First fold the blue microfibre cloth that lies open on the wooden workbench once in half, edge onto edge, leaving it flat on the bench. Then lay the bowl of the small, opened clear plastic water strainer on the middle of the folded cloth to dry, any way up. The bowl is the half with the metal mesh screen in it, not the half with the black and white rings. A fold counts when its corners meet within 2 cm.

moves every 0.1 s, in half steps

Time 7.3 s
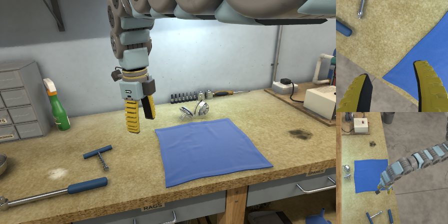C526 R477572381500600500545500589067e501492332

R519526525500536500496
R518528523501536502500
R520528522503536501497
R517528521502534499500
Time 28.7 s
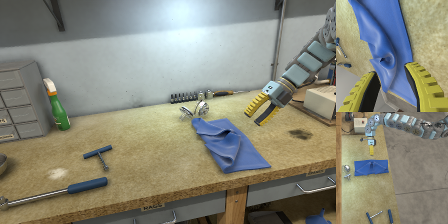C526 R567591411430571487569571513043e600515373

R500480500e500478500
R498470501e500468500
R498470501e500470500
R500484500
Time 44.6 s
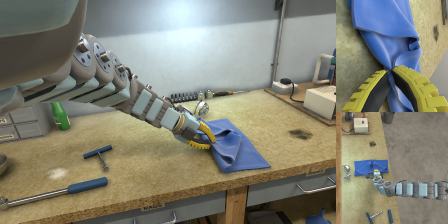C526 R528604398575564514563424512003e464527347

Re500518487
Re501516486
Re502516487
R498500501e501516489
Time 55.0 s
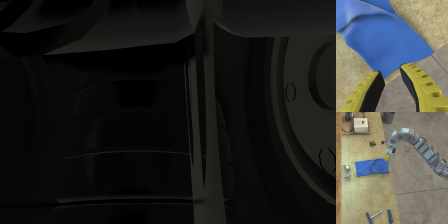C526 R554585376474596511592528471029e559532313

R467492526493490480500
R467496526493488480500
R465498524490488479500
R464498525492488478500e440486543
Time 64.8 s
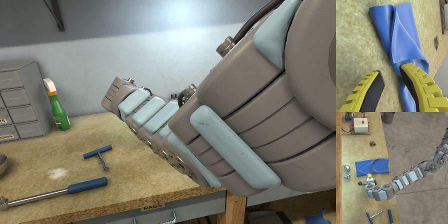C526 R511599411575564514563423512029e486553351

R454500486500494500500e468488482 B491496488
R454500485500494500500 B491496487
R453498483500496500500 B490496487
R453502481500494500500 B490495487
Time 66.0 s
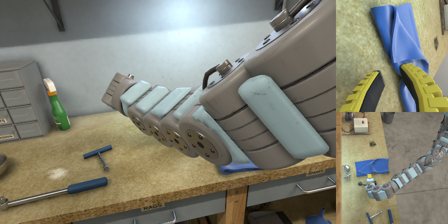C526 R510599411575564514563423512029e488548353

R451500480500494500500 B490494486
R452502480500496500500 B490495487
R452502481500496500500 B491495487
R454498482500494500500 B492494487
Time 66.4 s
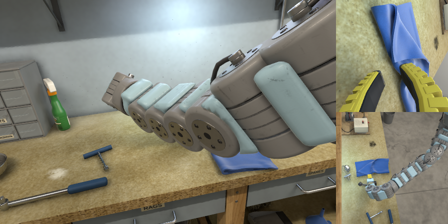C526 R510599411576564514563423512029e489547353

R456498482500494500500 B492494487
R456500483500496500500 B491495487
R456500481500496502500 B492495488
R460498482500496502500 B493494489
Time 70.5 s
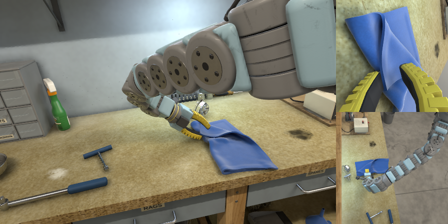C526 R525604417576564514563423512029e494531363

R500500502502500500488
hold
hold
R500498500
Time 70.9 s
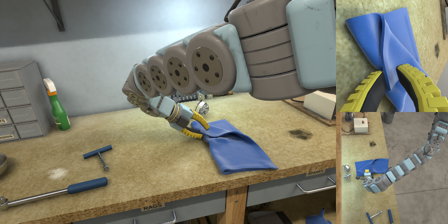C526 R525603418576564515563423512018e494532363

R500498498500500500489
hold
hold
R500500500
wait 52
R500498500
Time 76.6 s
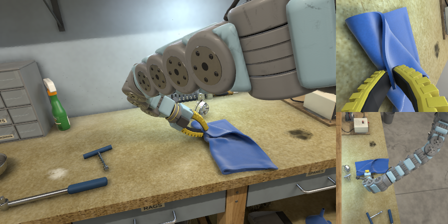C526 R525603418576564515563423512006e493531363

R500494500498500502500
R498490500498500504500
R498486502498500506493e498462508
R500484500498500508500
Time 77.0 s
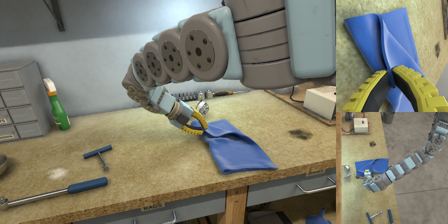C526 R525601418573567514565425513001e493526364

R500484504500500510500
R500486502498502510500
hold
hold
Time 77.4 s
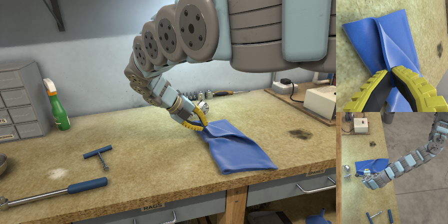C526 R525598418570571513570429513000e494519366

hold
hold
hold
hold
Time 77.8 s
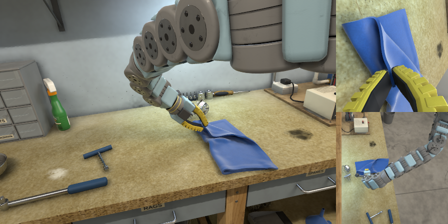C526 R525599418570571513569429513002e494519366

hold
hold
hold
hold
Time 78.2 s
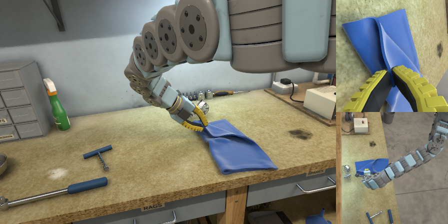C526 R525599418570571513569429513000e494519366

hold
hold
hold
hold
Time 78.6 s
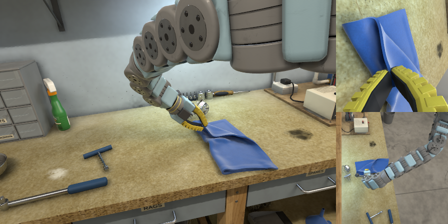C526 R525599418570571513569429513000e494519366

hold
hold
hold
hold
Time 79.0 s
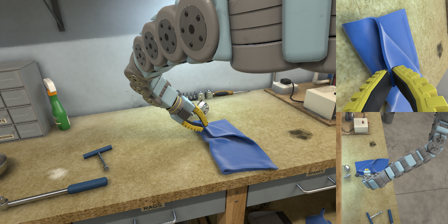C526 R525599418570571513569429513001e494519366

hold
hold
hold
hold
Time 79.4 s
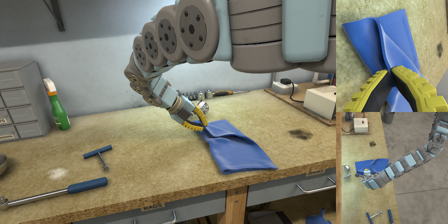C526 R525599418570571513569429513001e494519366

hold
hold
hold
hold
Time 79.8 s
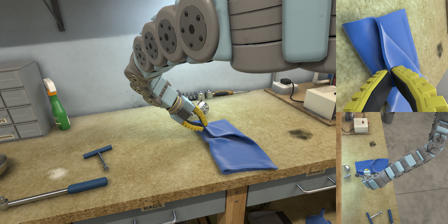C526 R525599418570571513569429513001e494519366

hold
hold
hold
hold
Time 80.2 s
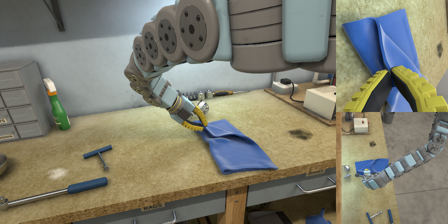C526 R525599418570571513569429513000e494519366

hold
hold
hold
hold
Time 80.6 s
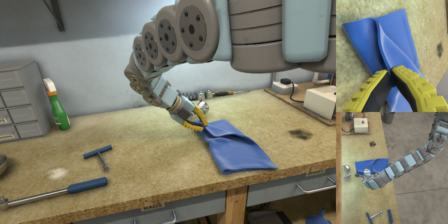C526 R525599418570571513569429513000e494519366

hold
hold
hold
hold
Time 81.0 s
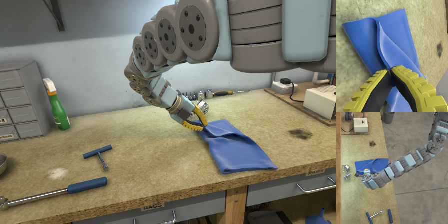C526 R525599418570571513569429513000e494519366

hold
hold
hold
hold
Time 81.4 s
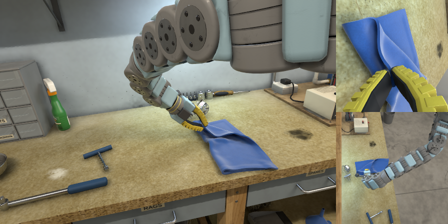C526 R525599418570571513569429513000e494519366

hold
hold
hold
hold
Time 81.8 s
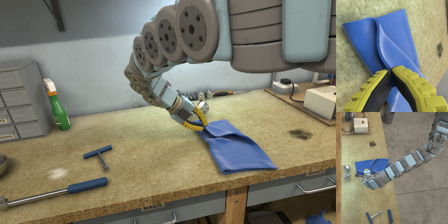C526 R525599418570571513569429513000e494519366

hold
hold
hold
hold
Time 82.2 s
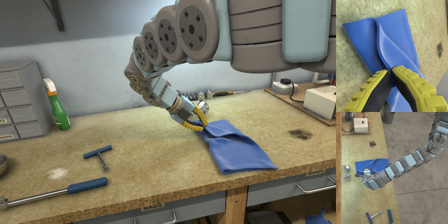C526 R525599418570571513569429513000e494519366

hold
hold
hold
hold
hold
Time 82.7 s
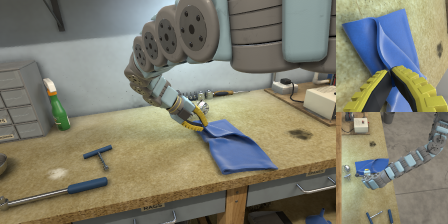C526 R525599418570571513569429513000e494519366

hold
hold
hold
hold
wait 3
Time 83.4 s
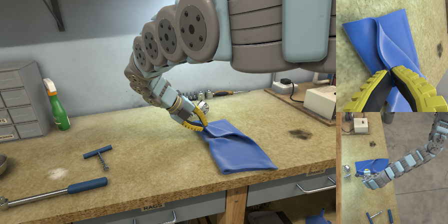C526 R525599418570571513569429513000e494519366

hold
hold
hold
hold
hold
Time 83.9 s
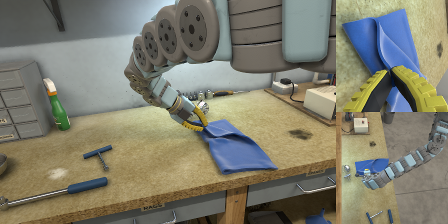C526 R525599418570571513569429513000e494519366

hold
hold
hold
hold
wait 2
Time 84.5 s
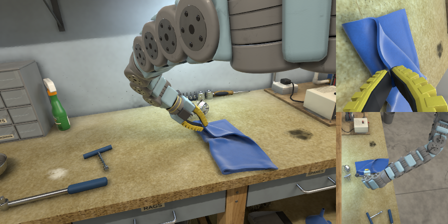C526 R525599418570571513569429513000e494519366

hold
hold
hold
hold
R502494504498496504500
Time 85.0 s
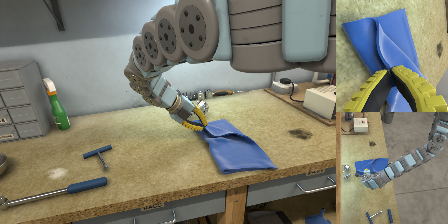C526 R525599418570571513569429513000e494519366

R504490508494492508500
R504488510490490512500
R506488510490490512500
R506486514490490514500
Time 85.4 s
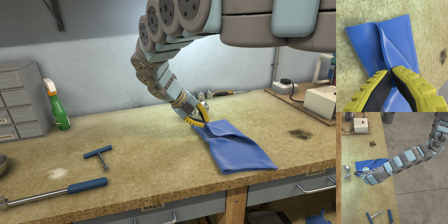C526 R526596421562577514574437523000e497510369

R506488512488490516500
R512490514486488516500
R510490518488486518500
R514494516488488520500
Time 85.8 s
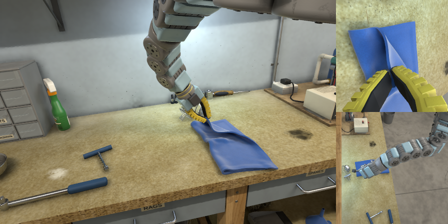C526 R528594424550586511578449536000e505500375

R514496516488486522500e552468528
R514494520488486522500
R518496518488486522500
R516494522488484524500e566470538
